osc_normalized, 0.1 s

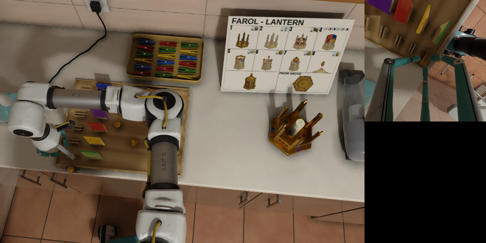R 428 88 979, 0 0 -100, -97 26 0, 32, tips 0 -22 200, 19 11 200, -19 11 200. Base. Camera 63 -264 2041, 36 -6 -93, -16 -99 0

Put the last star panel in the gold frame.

[-0.003, 0.000, -0.051, 0.000, 0.000, 0.000, 0.68, 0.000, 0.000, 0.000, 0.000, 0.000, 0.000, 0.000, 0.000, 0.000, 0.000, 0.000, 0.000]
